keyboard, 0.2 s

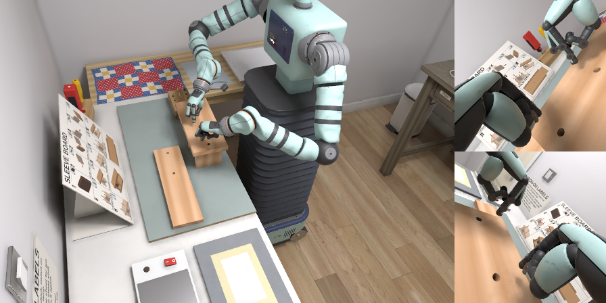R -84 858 1026, -9 94 -33, -48 -33 -81, 0, tips 18 37 67, 15 39 104, 5 37 62. L -46 854 921, -32 94 13, 94 33 -12, 0, tips 18 -37 68, 14 -40 104, 5 -37 62. Base. Camera 1867, 3 70 71, 100 -5 0

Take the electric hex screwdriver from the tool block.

R> r1 w1
